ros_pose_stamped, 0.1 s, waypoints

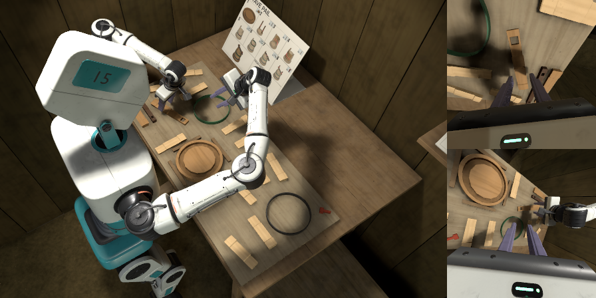R 478 80 243, -23 57 -79, -15 78 61, 30. L 364 312 62, -12 32 -94, -93 -36 0, 46. Base. Camera 2 -705 1299, 30 47 -83, 84 -54 0
right_pose: {position: {x: 0.4777, y: 0.0801, z: 0.2429}, orientation: {x: 0.111, y: -0.940, z: -0.313, w: 0.085}}
right_gripper: {position: 0.0300}
left_pose: {position: {x: 0.3641, y: 0.3120, z: 0.0618}, orientation: {x: -0.812, y: 0.557, z: 0.144, w: 0.098}}
left_gripper: {position: 0.0456}
base: {forward: 0.0000, left: 0.0000, turn_left: 0.000}

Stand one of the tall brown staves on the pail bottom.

right_pose: {position: {x: 0.4778, y: 0.0801, z: 0.2428}, orientation: {x: 0.112, y: -0.940, z: -0.311, w: 0.085}}
left_pose: {position: {x: 0.3657, y: 0.3115, z: 0.0381}, orientation: {x: -0.811, y: 0.558, z: 0.143, w: 0.099}}
